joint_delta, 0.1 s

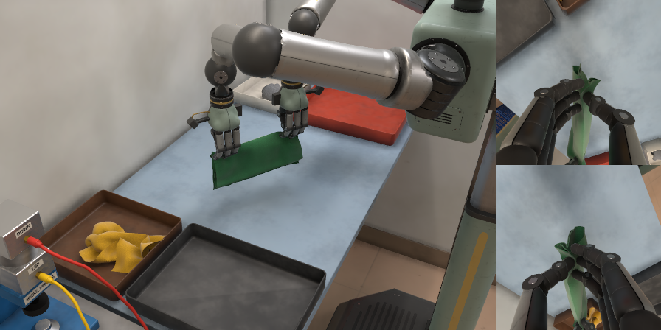R joints 109 -1 -108 101 -68 16 46, 431 72 195, -1 0 -100, -82 57 1, 1, tips 0 -15 144, 23 -2 145, 0 4 148, -23 -6 144. L joints 111 39 -120 100 -71 13 -66, 547 242 190, 0 -1 -100, 82 -57 1, 2, tips 0 16 144, 23 0 145, 0 -4 147, -23 0 145. Torso joints 776. Base. Camera -46 1226 933, 39 -73 -56, -88 -47 0

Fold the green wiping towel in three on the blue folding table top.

R500500500500500500500499t500512495i500498499m500489495r500499500 L500500500500500500500498t500486494i500505498m500510496r500506497 B500500499
